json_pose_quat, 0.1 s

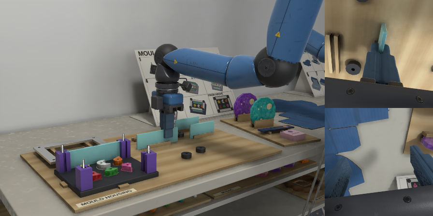R 485 -272 141, 0 0 -100, 0 100 0, 94. L 480 287 42, 0 0 -100, -100 7 0, 4. Base. Camera -318 960 345, 76 -62 -21, -63 -77 1
{"right": {"position": [0.485, -0.272, 0.141], "rotation": [0.000, 0.000, -1.000, 0.000], "gripper": 0.094}, "left": {"position": [0.480, 0.287, 0.042], "rotation": [0.001, 0.682, -0.732, -0.001], "gripper": 0.004}, "base": [0.000, 0.000, 0.000]}

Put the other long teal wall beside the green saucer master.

{"left": {"position": [0.479, 0.288, 0.064], "rotation": [0.000, 0.682, -0.732, -0.001], "gripper": 0.000}}
